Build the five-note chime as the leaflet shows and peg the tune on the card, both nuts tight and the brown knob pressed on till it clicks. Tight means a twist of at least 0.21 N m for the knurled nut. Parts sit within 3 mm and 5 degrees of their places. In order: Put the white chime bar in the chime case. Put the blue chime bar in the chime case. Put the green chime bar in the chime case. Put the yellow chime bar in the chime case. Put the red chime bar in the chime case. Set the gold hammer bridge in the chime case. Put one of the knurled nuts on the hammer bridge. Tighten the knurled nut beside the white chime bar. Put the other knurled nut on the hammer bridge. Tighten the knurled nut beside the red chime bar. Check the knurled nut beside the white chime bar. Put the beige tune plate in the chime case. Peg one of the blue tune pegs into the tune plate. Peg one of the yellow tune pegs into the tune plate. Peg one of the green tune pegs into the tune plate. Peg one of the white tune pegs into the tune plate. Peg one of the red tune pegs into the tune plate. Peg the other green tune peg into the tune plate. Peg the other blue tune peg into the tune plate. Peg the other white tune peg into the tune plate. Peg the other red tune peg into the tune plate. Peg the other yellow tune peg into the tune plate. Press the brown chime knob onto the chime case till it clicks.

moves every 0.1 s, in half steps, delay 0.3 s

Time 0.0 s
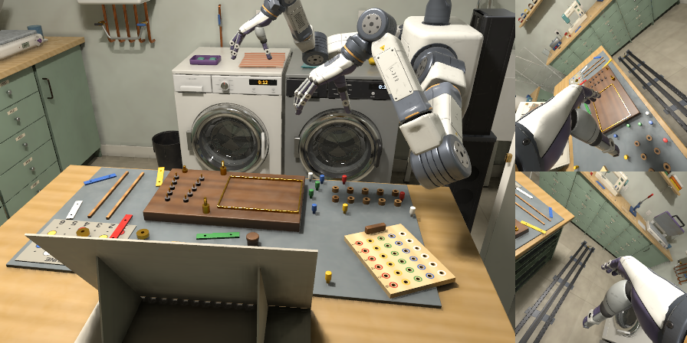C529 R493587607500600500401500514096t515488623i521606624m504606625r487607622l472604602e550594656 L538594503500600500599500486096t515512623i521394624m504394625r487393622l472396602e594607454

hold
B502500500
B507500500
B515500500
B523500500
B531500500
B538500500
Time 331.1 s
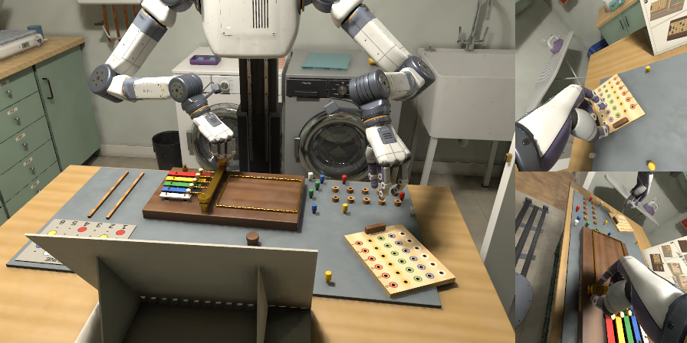C529 R473639523500600500580500440011t516527624i515563625m507543571r490540563l479539556e383600580 L565625459500600501470499595012t511474624i521428625m506466578r488433621l482467568e606591549

Rm500500497r500501497l500501498
hold
Rm500500497r500501498l500501498
R500500500500504500500
R500500500500506500500
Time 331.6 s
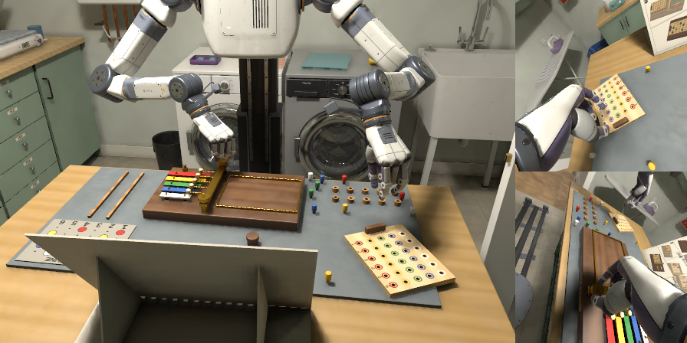C529 R473639523500600500580500440011t516527624i515563625m507543566r490541558l479540553e383600580 L565625459500600501470500595012t511474624i521428625m506466578r488433621l482467568e606591549

R500498500500510500500m500501499r499501499l500501499
R500498500500512500500
R498500499500512500500
R498498499500512500500
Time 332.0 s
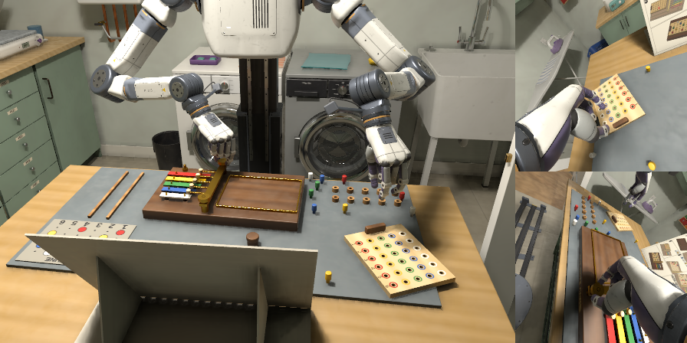C529 R473639523500600500578500437011t515527624i515563625m507543564r491541557l479541551e384601580 L565625459500600501470500595012t511474624i521428625m506466578r488433621l482467568e606591549

R498498499500512500500
R500498497500512500500
R498498499500512500500
R498498499500512500500
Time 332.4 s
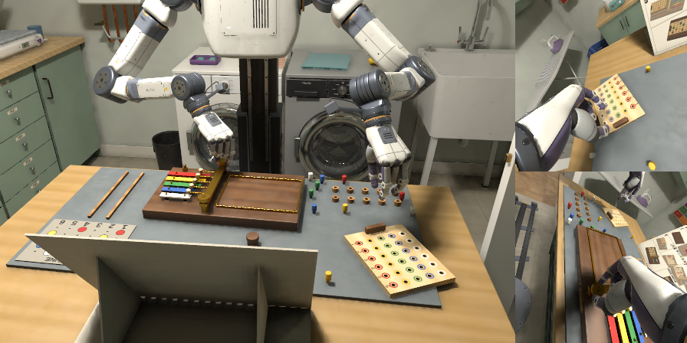C529 R473639523500600500572500431012t514527624i515563625m507544563r490542556l478542551e385602582 L565625459500600501470500595012t511474624i521428625m506466578r488433621l482467568e606591549

R498498499500512500500t506529489m500501500r500501499
R498498499499510502500
R498500499499510502500
R498500499500510500500t508529489
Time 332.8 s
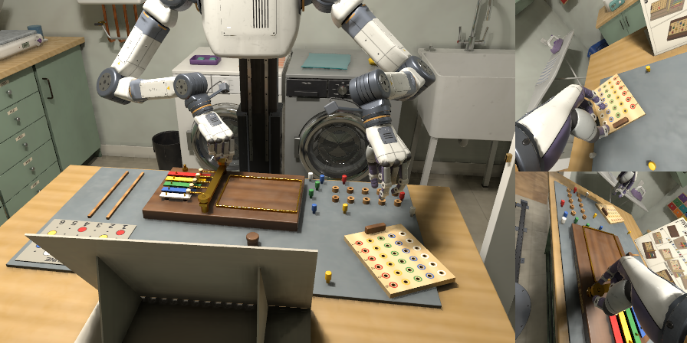C529 R473639523501600500567500426012t512527623i515563625m507544563r490542556l478542551e387604584 L565625459500600501470500595012t511474624i521428625m506466578r488433621l482467568e606591549

R498500499500510500500
R498500499500508500500
R498500499500506500500
R498500499500506500500t510529489
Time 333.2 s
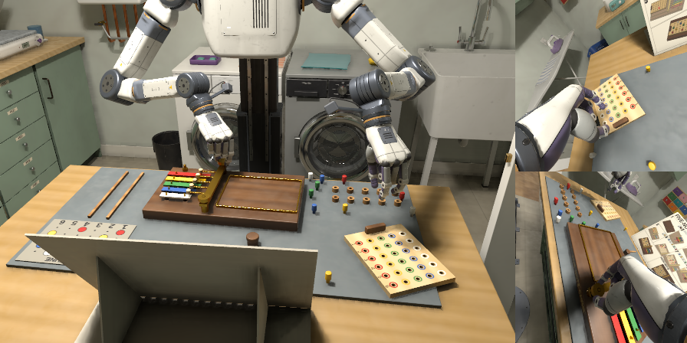C529 R473639523500600500562500421012t511527623i515563625m507545563r490543556l478542551e388605585 L565625459500600500470500595012t511474624i521428625m506466578r488433621l482467568e606591549

hold
R498500499502504501500
hold
R498500499500504500500
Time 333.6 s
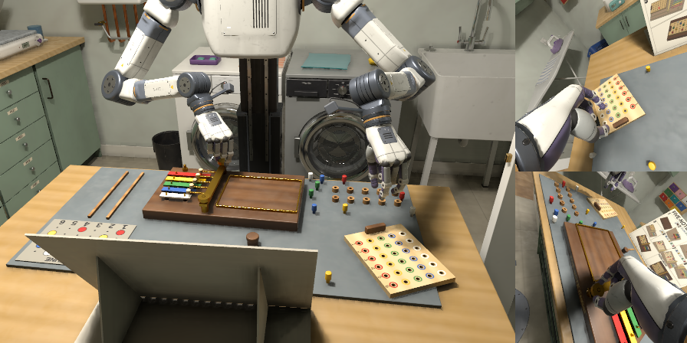C529 R473639523500600500559499419012t511527623i515563625m507545563r490543556l478542551e389606586 L565625459500600501470500595012t511474624i521428625m506466578r488433621l482467568e606591549

Rt511530489i505472488
hold
hold
hold
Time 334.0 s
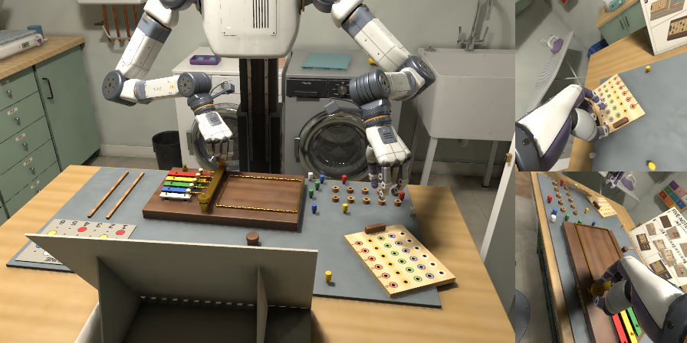C529 R473639523500600500557500418012t511527624i515563625m507545563r490543556l478542551e390606586 L565625459500600501470500595012t511474624i521428625m506466578r488433621l482467568e606591549

hold
R500500503500504500500
R500500503500506500500t511530489
R500500503500510500500
R500500503502512501500
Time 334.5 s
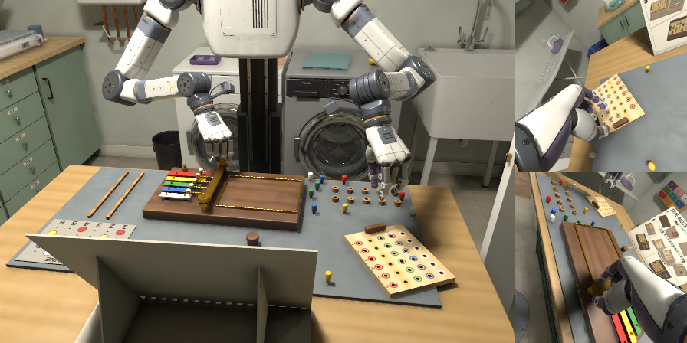C529 R473639523500600500557500418012t513527624i518563625m507545563r490543556l478542551e390606586 L565625459500600501470500595012t511474624i521428625m506466578r488433621l482467568e606591549

R500500503502514501500
R499500502500514500500t513530488
R499500502500512500500
hold
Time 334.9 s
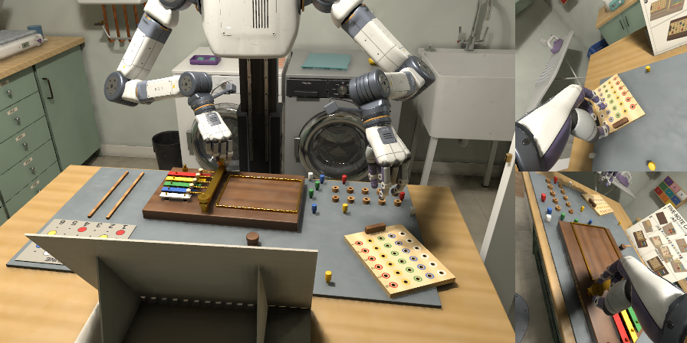C529 R473639523500600500553499415012t513527624i518563625m507545563r490543556l478542551e391608588 L565625459500600501470499595012t511474624i521428625m506466578r488433621l482467568e606591549

R499500502500506500500
R499500502500506500500
R499500502500506500500t515530488
R499500502502506501500
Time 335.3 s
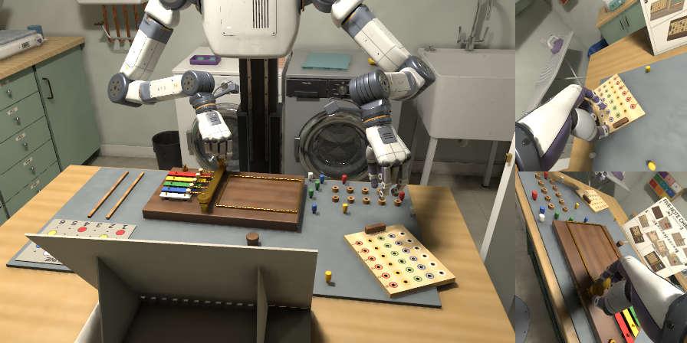C529 R473639523500600500547500412012t512527624i518563625m507545563r490543556l478542551e393609589 L565625459500600501470500595012t511474624i521428625m506466578r488433621l482467568e606591549

R500500500500500500500
hold
hold
hold
